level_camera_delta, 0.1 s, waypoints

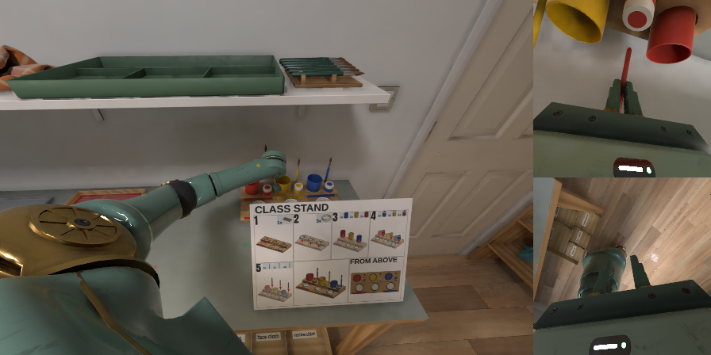R 407 486 -32, 4 100 4, 75 0 -66, 30. L -4 476 665, -12 59 80, -99 -1 -15, 8. Base. Head 41 39. Camera 629, 0 63 78, 100 0 0

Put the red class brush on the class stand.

R499500500500499500500 L502508504500499498492 B500500500
